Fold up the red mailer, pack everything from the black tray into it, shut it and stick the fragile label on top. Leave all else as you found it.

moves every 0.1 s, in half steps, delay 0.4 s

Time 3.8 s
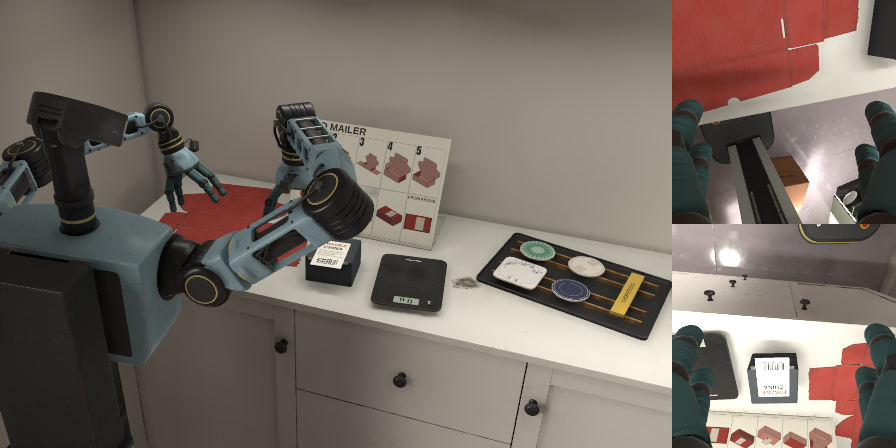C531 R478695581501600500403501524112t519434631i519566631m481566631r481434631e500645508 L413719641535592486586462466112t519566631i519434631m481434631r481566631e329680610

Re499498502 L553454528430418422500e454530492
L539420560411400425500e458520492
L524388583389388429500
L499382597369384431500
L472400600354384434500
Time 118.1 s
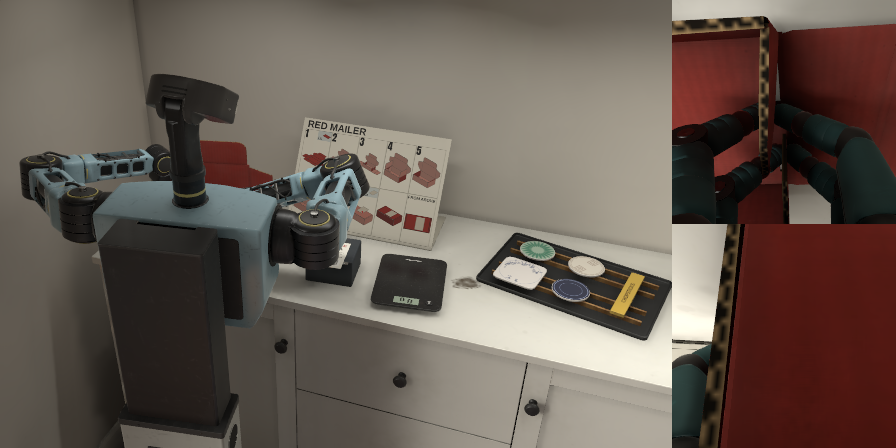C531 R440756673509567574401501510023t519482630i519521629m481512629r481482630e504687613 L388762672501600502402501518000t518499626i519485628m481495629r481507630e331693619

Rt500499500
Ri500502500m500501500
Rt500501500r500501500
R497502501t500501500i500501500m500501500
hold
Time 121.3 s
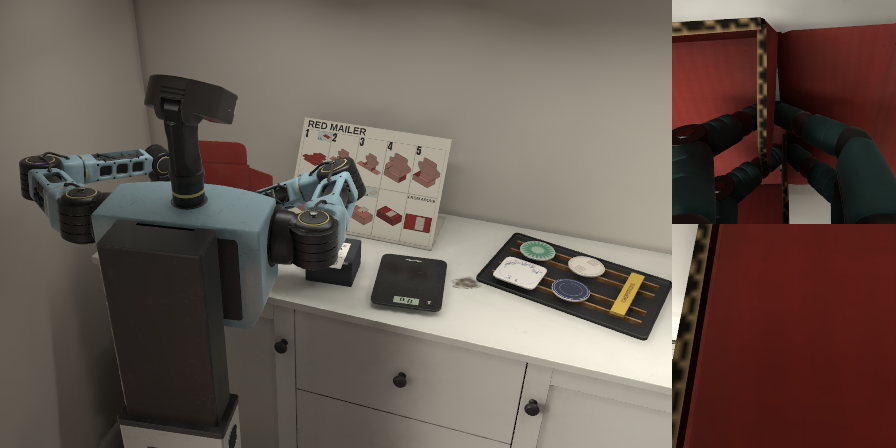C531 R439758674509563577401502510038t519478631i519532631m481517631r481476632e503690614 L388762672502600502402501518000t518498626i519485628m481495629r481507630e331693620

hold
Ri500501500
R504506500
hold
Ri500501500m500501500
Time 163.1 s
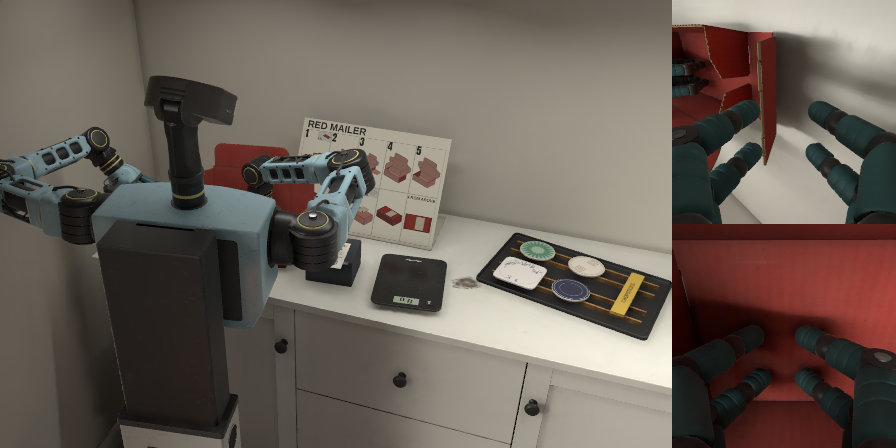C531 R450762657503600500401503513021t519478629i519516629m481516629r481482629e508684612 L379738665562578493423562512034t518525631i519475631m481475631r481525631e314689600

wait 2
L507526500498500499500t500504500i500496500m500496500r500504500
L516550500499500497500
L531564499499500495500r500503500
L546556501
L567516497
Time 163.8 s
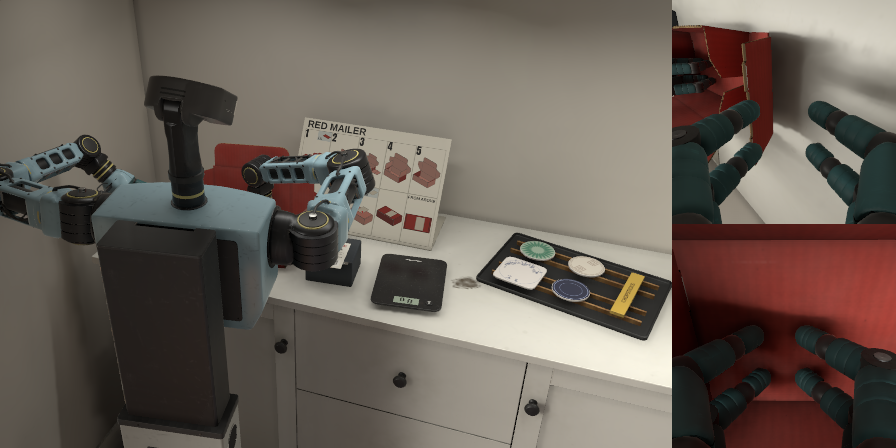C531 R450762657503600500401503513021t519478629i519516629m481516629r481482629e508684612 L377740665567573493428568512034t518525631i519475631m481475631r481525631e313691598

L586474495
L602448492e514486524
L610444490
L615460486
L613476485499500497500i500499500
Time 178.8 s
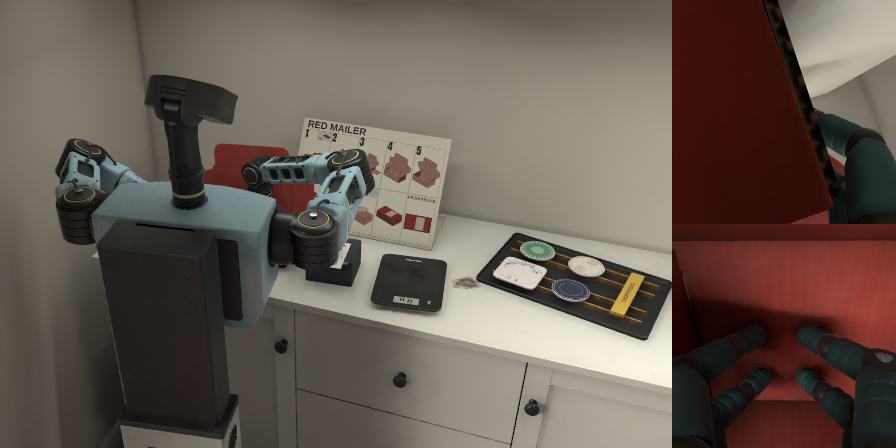C531 R451762657503600501401503512022t518479630i519517629m481517629r481482630e508684613 L417749666496548588407467514004t519508629i519488627m481501628r481509633e351689631

L499530502
hold
hold
hold
hold
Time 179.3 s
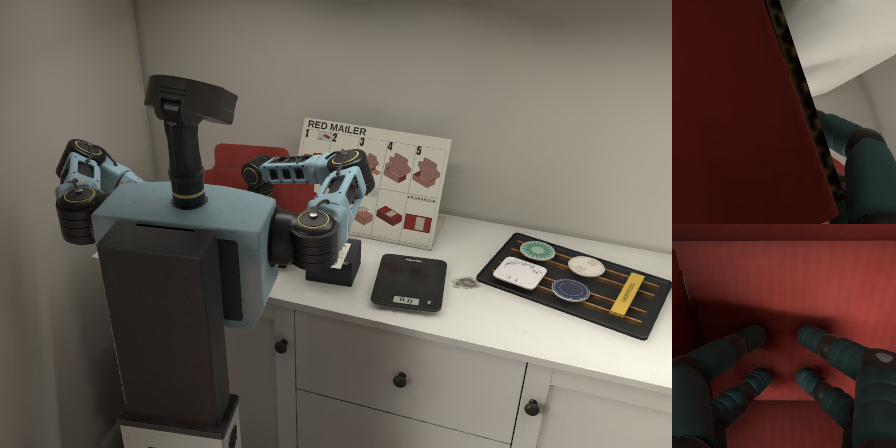C531 R451762657503600501401503512022t518479630i519517629m481517629r481482630e508684613 L417749666496547588407466513004t519508629i519488627m481501628r481509633e351689631

L499530502
L499532502
L499534502
hold
L499534502
hold
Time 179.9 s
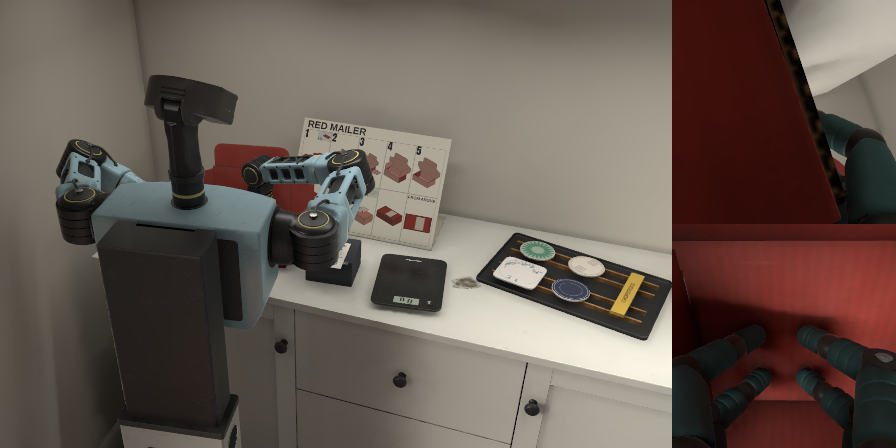C531 R451762657503600501401503512022t518479630i519517629m481517629r481482630e508684613 L417749666495547588407466513004t519509629i519489627m481501628r481509633e351689631

hold
L499528502t500491496i500509496m500513493r500480490
L501520503490500497500t500499500i500499500m500500501r500499500
L499512502491500492500t500502500i500498500m500498500r500502500
L498504503491500488500t500503500i500496500m500495500r500504500
L495496504491500479500t500509500i500488502m500481502r500514499
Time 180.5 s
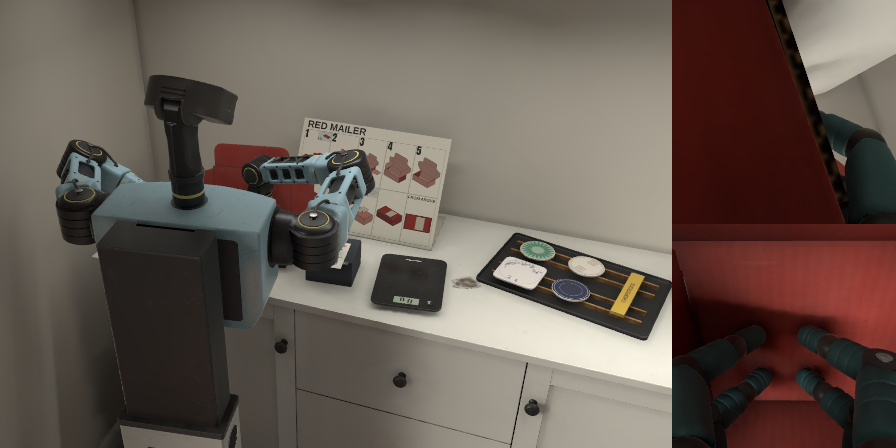C531 R451762657503600501401503513022t518479630i519517629m481517630r481482630e508684613 L417749666495547588407466513004t519509629i519489627m481501628r481510633e351689631

L495488504493500473500t500515500i500485503m500473502r500517498
L494482503494500466500t500511500i500490502m500479502r500516497
L494480503496500467500t500505500i500495502m500489501r500505499
L495488504496500475500i500498502r500499500
L497494505
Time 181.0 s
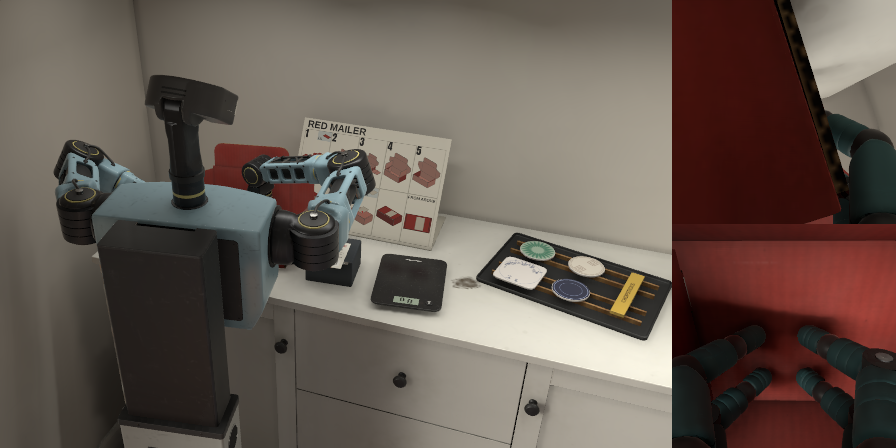C531 R451762657503600500401503512022t518479630i519517629m481517629r481482630e508684612 L417749665498550586405471514015t519515630i519484628m481495628r481516632e349689630

hold
Lr500498500
Lr500499500
hold
Li500502499
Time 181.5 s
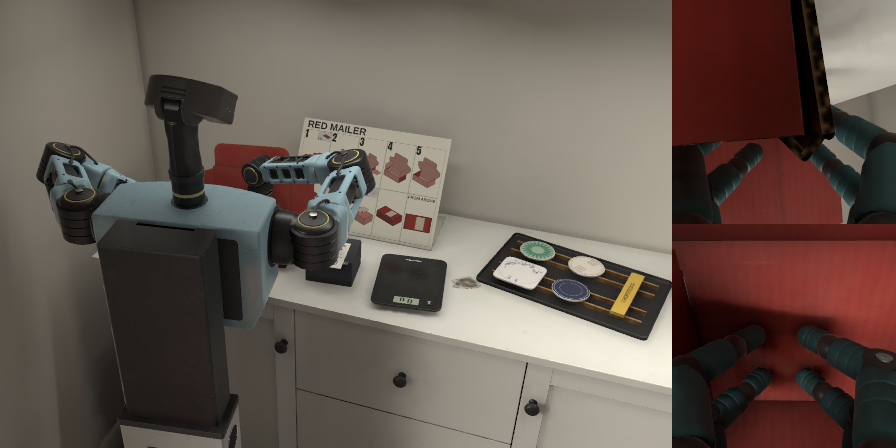C531 R451762657503600500401503512022t519479630i519517629m481517629r481482630e508684612 L416746666507553585402490515038t519525630i519471632m481475631r481527631e340689626

hold
L498504503
L498506503
hold
Li500503499
hold
Li500503500
hold
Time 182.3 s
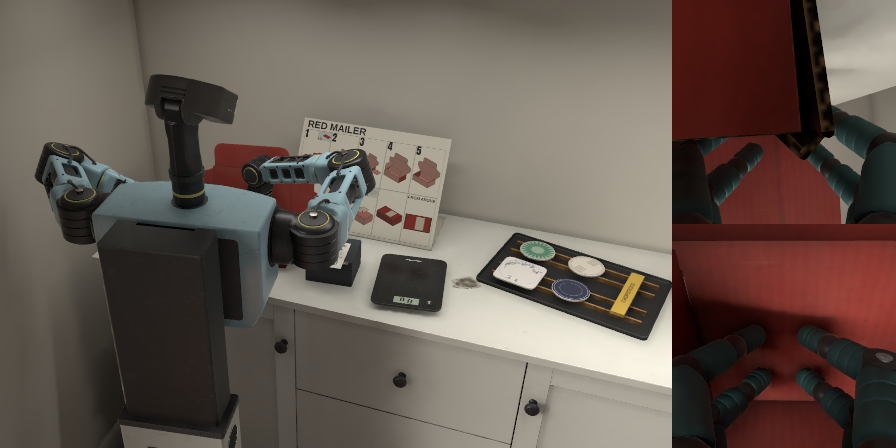C531 R451762657503600500401503512022t519479630i519517629m481517629r481482630e508684613 L416746666508553585401491515038t519525630i519471631m481475631r481525631e340689626

Li500503500
Lt500496501i500501500m500504501r500495500
Li500499500
Lt500496500m500504500r500495500
Lt500494500m500506500r500495500
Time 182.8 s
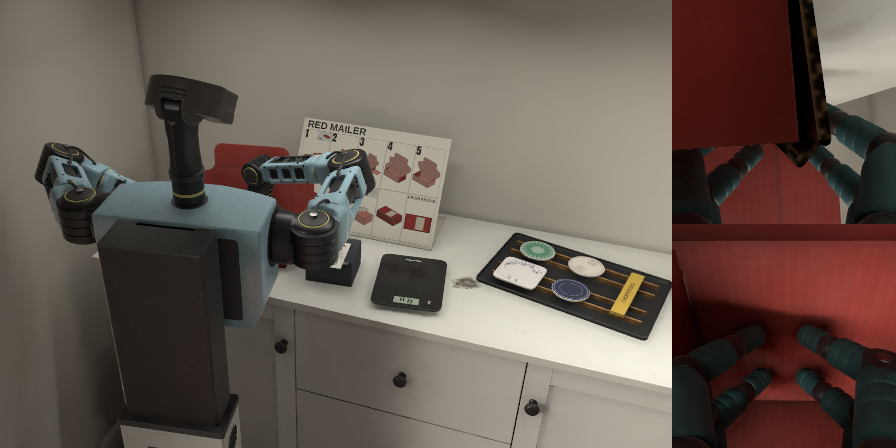C531 R451762657503600500401503512022t519479630i519517629m481517629r481482630e508684613 L416746666508553585401491515037t519525630i519472631m481475631r481525631e340689626

Lm500506500r500495500
Lt500495500m500505500r500495500
Lt500495500m500505500r500495500
Lt500495500m500506500r500495500
Lt500495500r500495500
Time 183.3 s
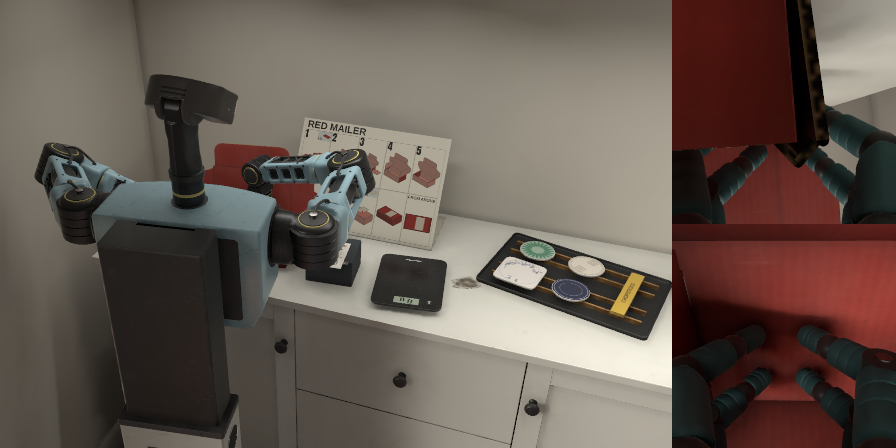C531 R451762657503600500401503512022t519479630i519517629m481517629r481482630e508684613 L416746666508553585401491515033t519520631i519471631m481480631r481520631e340689626

Lt500499500m500505500r500495500
L501504503501500503500m500506500r500495500
L503504499501500505500r500495500e512496507
L503508499501500510500m500505500r500495500e517496510
L503508499502500517500t500496498i500505499m500505498r500496498e524494514
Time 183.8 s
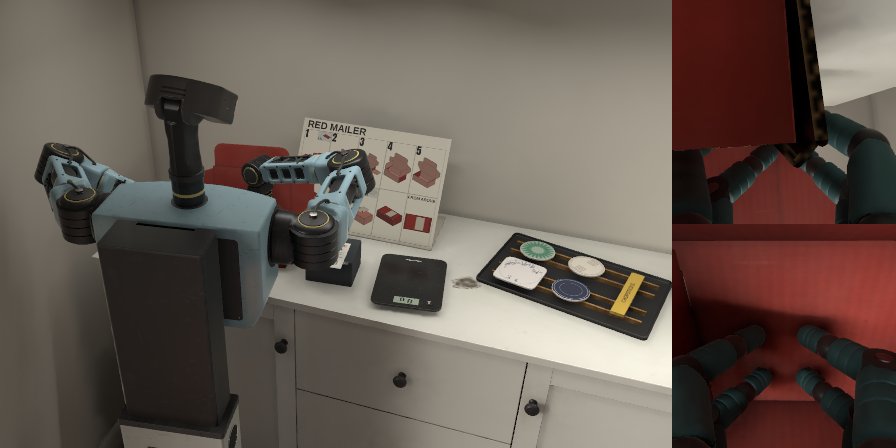C531 R451762657503600500401503512022t519479630i519517629m481517629r481482630e508684613 L416746666508553585401491515026t519513632i519471631m481488631r481512631e340689626

L503510502501500522500t500490496i500514497m500512493r500489494
L504510500502500524500t500489495i500517495m500515491r500486492
L504512500502500524500t500489496i500516496m500515492r500485492
L504510500503500523500t500489495i500513496m500518490r500482490
L504510500502500517500t500488494i500512496m500518489r500482489
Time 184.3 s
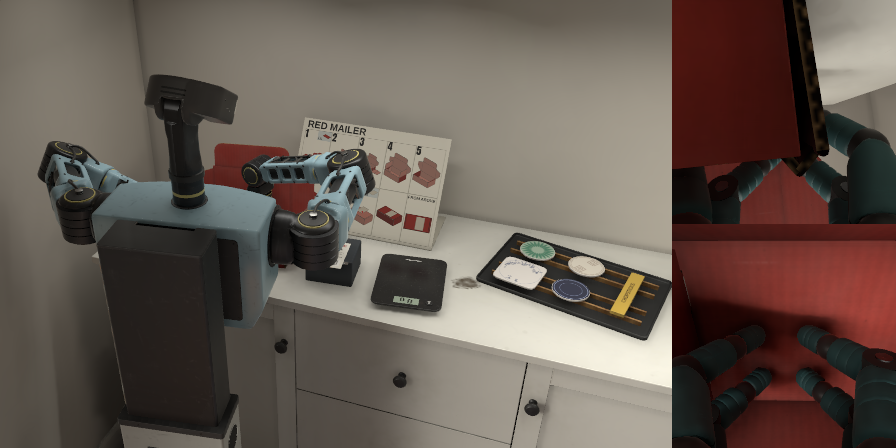C531 R451762657503600500401503512022t519479630i519517629m481517629r481482630e508684613 L416747666506552585402487515026t519513631i519471631m481494632r481507631e342688627

L504510500500500512500t500486493i500512496m500521487r500479487
L503510499t500485491i500513494m500523484r500476484
L503510499t500483491i500516493m500526482r500473482
hold
Lt500483491
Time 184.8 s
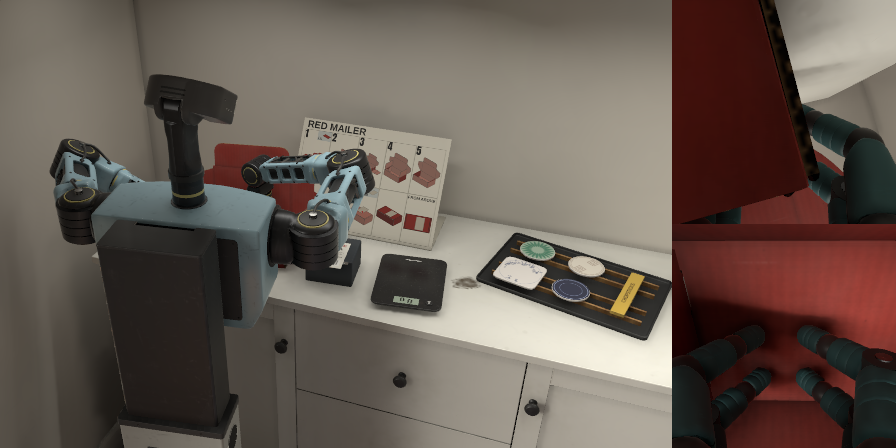C531 R451762657503600500401503512022t519479630i519517629m481517629r481482630e508684613 L416748666498550587405471514005t518507629i519485628m481498629r481504629e348688630

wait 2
L503514499
L504516500497500501500t501483490
L504520500496500502500
L504524500t500484491i500518491
L504528500496500502500
L504530500
L504532500
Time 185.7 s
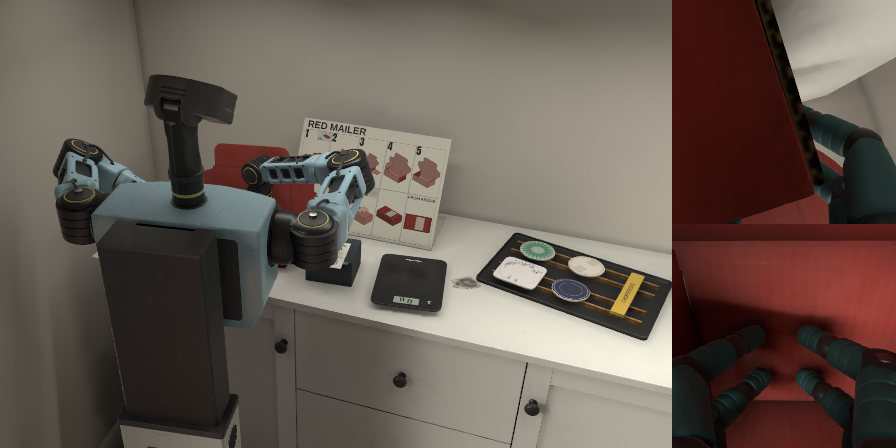C531 R451762657503600500401503512022t519479630i519517629m481517629r481482630e508684613 L416748666496549587406468514004t518506629i519486628m481498629r481505630e349688630

hold
L502532501
L502532501
hold
hold
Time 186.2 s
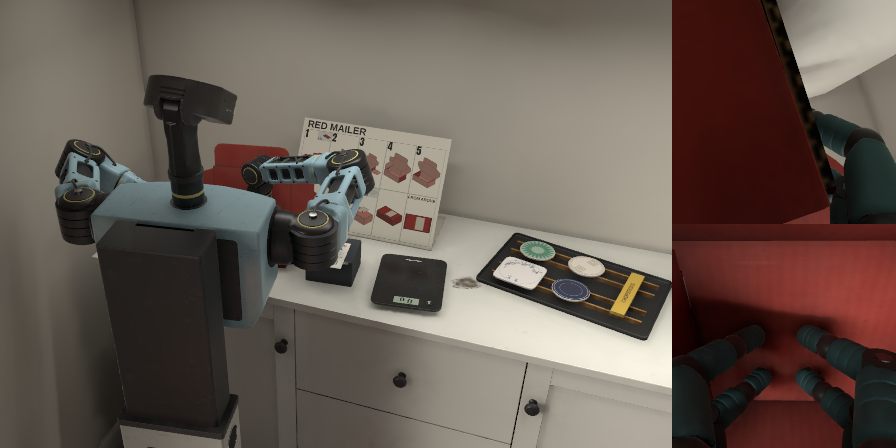C531 R451762657503600501401503512022t518479630i519517629m481517629r481482630e508684613 L416748666495548588406467513004t518507629i519487627m481500628r481507630e351689631

L502528501t501484492i500514494m500521485r500472483
L501524503t501485492i500512494m500520486r500474484
L501520503t500486493i500511495m500519487r500475485
L501518503t500487493m500518488r500476486
L501516503t500487494i500510496
L500514500t500488494m500517489r500477487
Li500509496
hold
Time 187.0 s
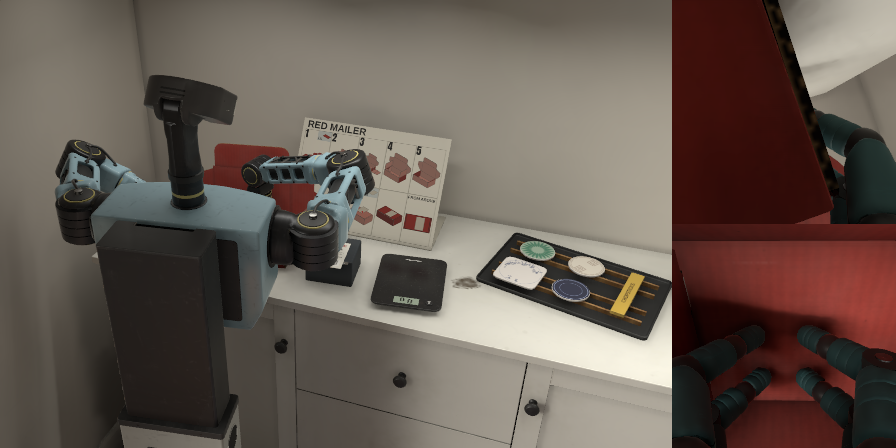C531 R451762657503600501401503512022t518479630i519517629m481517629r481482630e508684613 L416748666495548588407467513004t519508629i519487627m481500628r481507630e351689631

L502514501m500516489r500478487
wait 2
L500510500t500489495i500508497m500515491r500479489
L500506500t500490495i500507497m500514491r500480489
L500504500i500506498m500514492r500481490
L500502500m500513492
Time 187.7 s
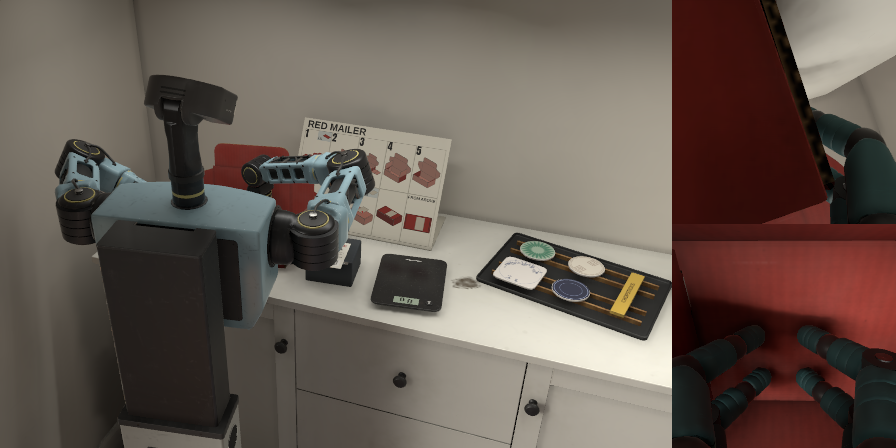C531 R451762657503600500401503512022t518479630i519517629m481517629r481482630e508684613 L416748666495549587407467513005t518508629i519487627m481500628r481507630e350689630

Lt500491496
Lr500482490
Li500506497r500483491
Lt500492496m500513492
hold
Lt500491496i500508497m500515492r500482491
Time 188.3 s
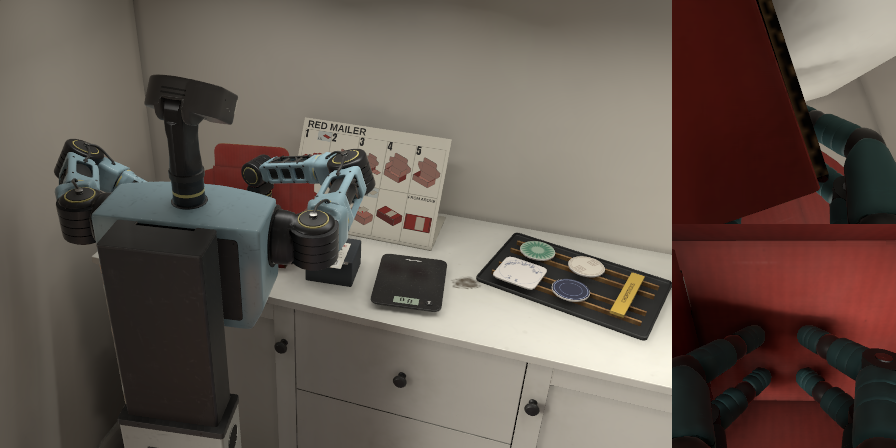C531 R451762657503600500401503512022t519479630i519517629m481517629r481482630e508684613 L416748666495550587407467514005t519507629i519486628m481499628r481506630e350689630

hold
L500500500498500496500
L500498500498500492500
L500496500499500490500
L500496500498500492500t500491496
L500496500i500509497r500482491
hold
L502498501499500497500t499491496m500517491
Lr500482490
Lt499490496i500510496
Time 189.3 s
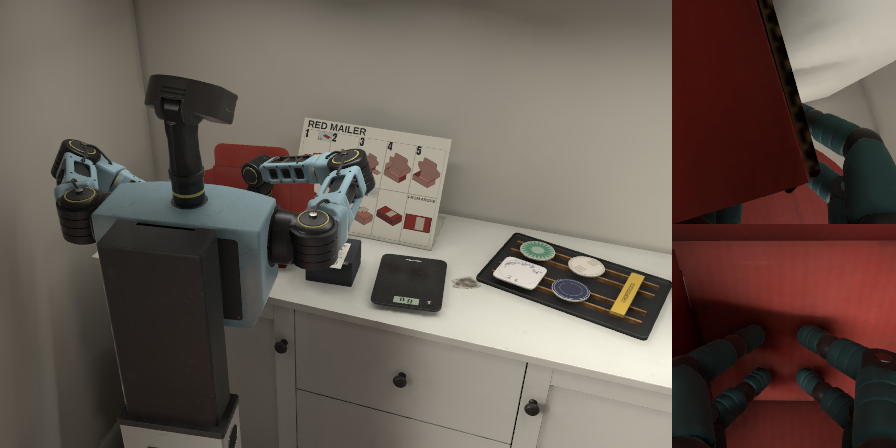C531 R451762657503600500401503512022t519479630i519517629m481517629r481482630e508684613 L416748666497550586405471514005t519507629i519486628m481498629r481505630e348689629

hold
hold
Lt500491496i501509497m500517491r500483491
Li501509497m500516491
Lt499492496r500484491
Li501508496
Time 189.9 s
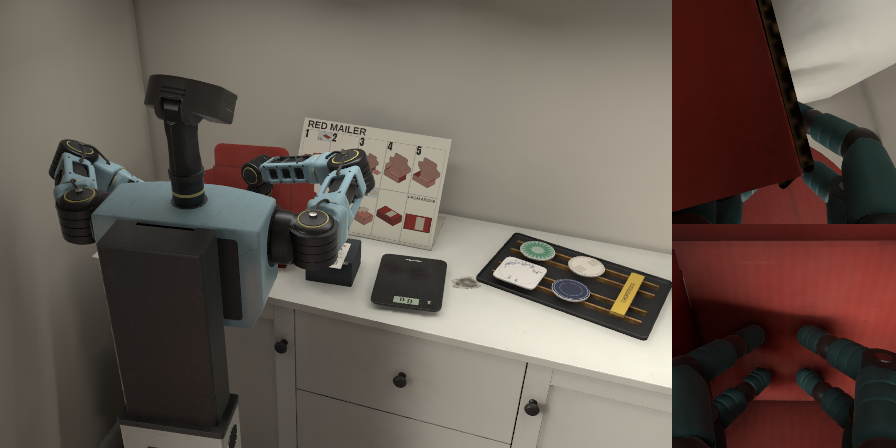C531 R451762657503600500401503512022t519479630i519517629m481517629r481482630e508684613 L416748666498551586405472514005t519506630i519485628m481497630r481506631e347688629

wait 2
Li501507497m500514492r500485492
Lt500493497i501506498m500514493
Li501506498
Li501506498m500513493r500486493
Li501506498
Lt499494497i501506498
Li501506498m500513493
Li501506498
Li501505498
Li501504499m500512494r500487494
Lt500494498i501504499r500488494
Lt500495498i501504499
Li501504499m500511495
Li501504499
Li501504499
Li502504499r500489495
Li502504498
Lt499495498i502504498
L503504502501500503500i502504498
L503506502501500505500i502503499e515494506
L504510500500500507500i502503499e519500507
L506512501499500509500i502503499e521500508
L503516502i502503499
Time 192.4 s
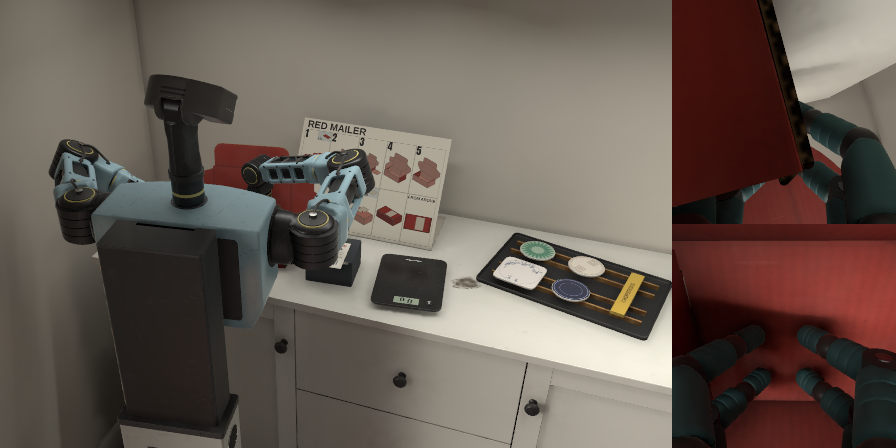C531 R451762657503600500401503512022t519479630i519517629m481517629r481482630e508684613 L416747665498551586405472514006t519507630i519485629m481497631r481505631e347688629

L503518502i502503499
Lt500494497i502503499
L502520504i500501500
hold
hold
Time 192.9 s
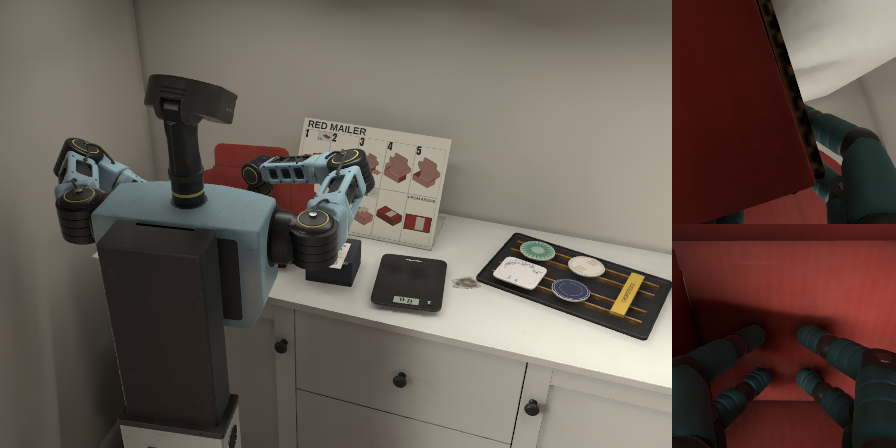C531 R451762657503600500401503512022t519479630i519517629m481517629r481482630e508684613 L416748665496549587406468514006t518507631i519485628m481499630r481506631e350688630

hold
hold
L501522503495500501500t500491497i500504499m500511494r500485493
L501524503t500491496r500484492
L501528503496500502500
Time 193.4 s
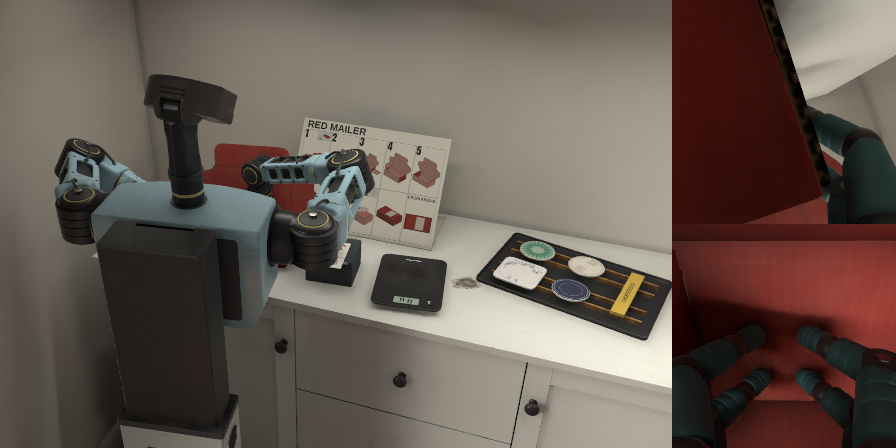C531 R451762657503600500401503512022t519479630i519517629m481517629r481482630e508684613 L416748665496548587407467514007t518508630i519485629m481499630r481507631e350688630

L501530503
L500530504495500501500
L500530504
hold
L500530504
hold
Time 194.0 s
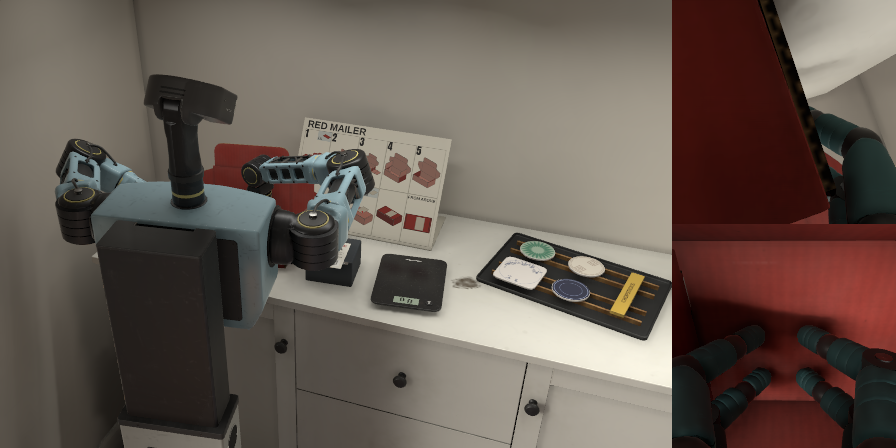C531 R451762657503600501401503513022t518479630i519517629m481517629r481482630e508684613 L416749665495547588407466513006t518508631i519486628m481500630r481508632e351689631

hold
L500530504492500502500
L502532504493500505500
L502532504493500508500
L504534505492500509500
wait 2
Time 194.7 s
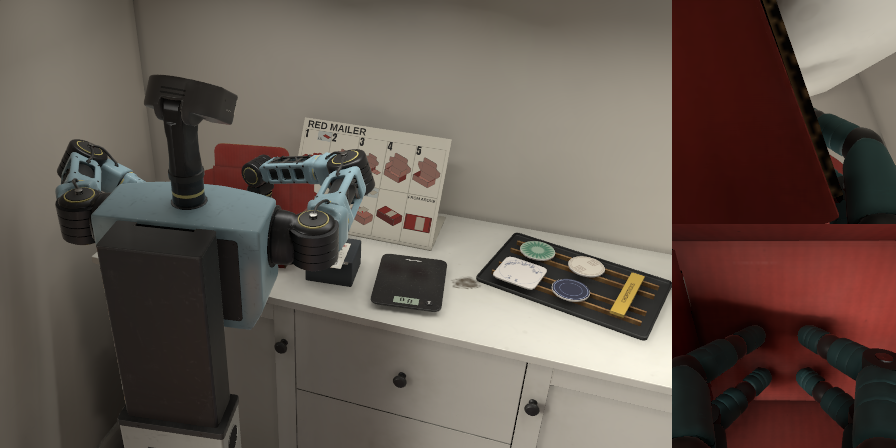C531 R451762657503600501401503513022t518479630i519518629m481517630r481482630e508684613 L417749665495547588407465513006t518509631i519486628m481500630r481508631e352689631

L502532504
hold
hold
L500530504493500496500t501487494i500506497m500513492r500477489
L500528504492500493500t501480490i500516492m500522485r500468481
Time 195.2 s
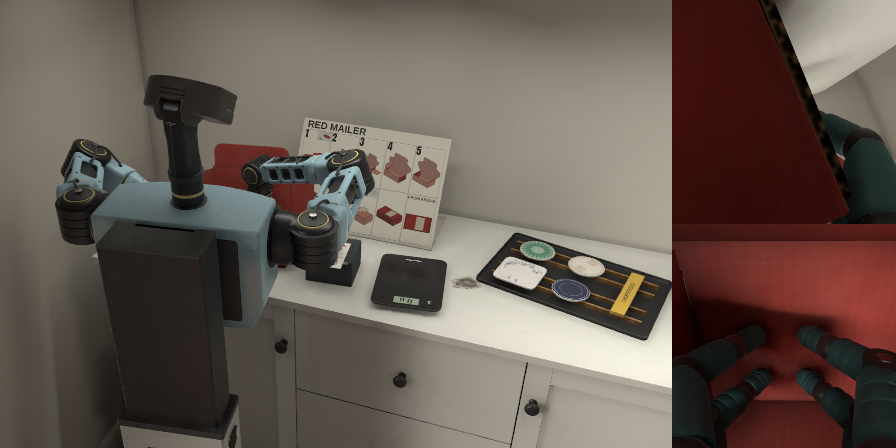C531 R451762657503600501401503513022t518479630i519518629m481517630r481482630e508684613 L417749665492546588409460513007t518509631i519486628m481501629r481510632e354689631

L497528505t500478488i500520490m500525481r500464477
Li500519490r500464477
L498528503t500478488
L498530503
hold
L500532504493498500500
hold
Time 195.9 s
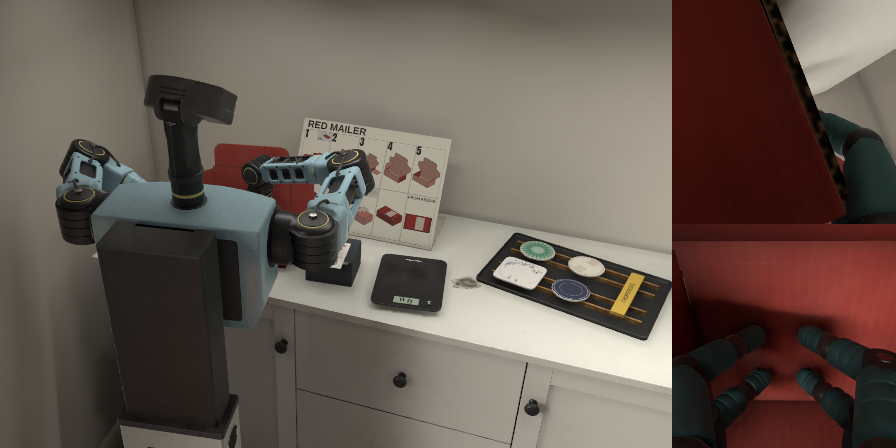C531 R451762657503600501401503513022t518479630i519518629m481517630r481482630e508684613 L417749665494547588408462513004t519509631i519489627m481502628r481510632e353689631

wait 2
L498530503493506500500
L499528502493512500500
L499526502491516499500
L499526502491518499500
L499526502493520500500
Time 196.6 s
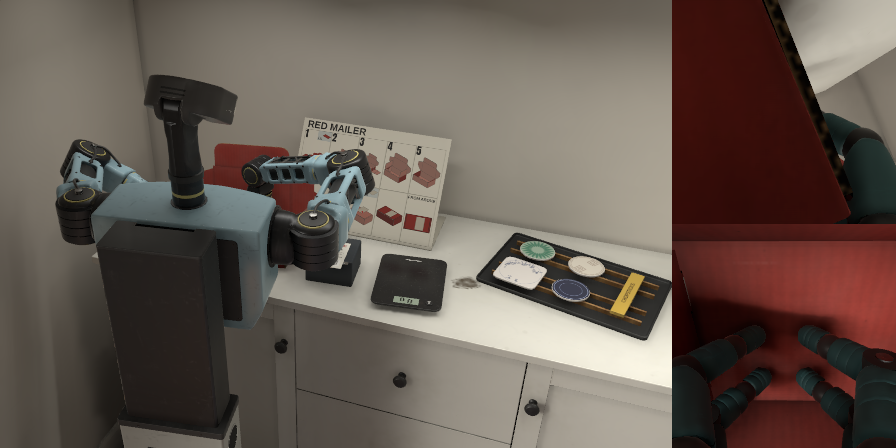C531 R451762657503600501401503513022t518479630i519518629m481517630r481482630e508684613 L417749665493546588409462513004t519509631i519489627m481502628r481510632e353690631

L499526502494520499500
L501526503496516500500
hold
L501526503495506501500
hold
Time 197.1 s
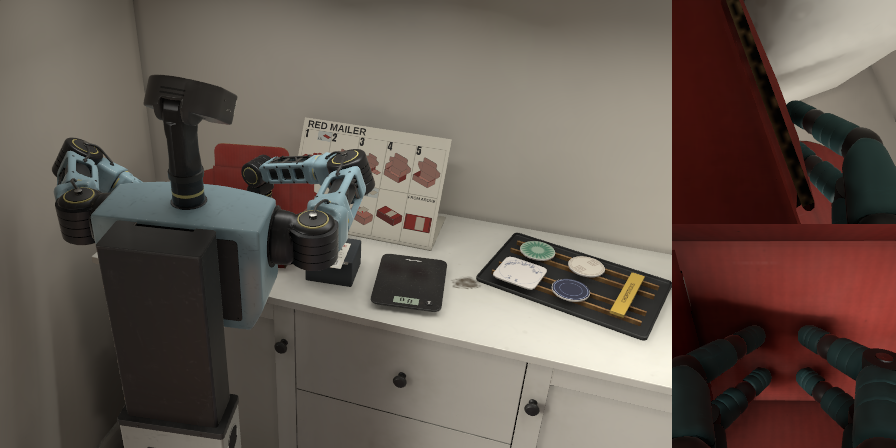C531 R451762657503600501401503513022t518479630i519518629m481517630r481482630e508684613 L417749665502547588410462522004t519508630i519487628m481502628r481511632e349688630

hold
L501522503495500501500
L500520504494496499500
L500518504494494499500
L497516505494492499500e510504503
L497516505494492499500e510504503
L497516505494492499500e510504503
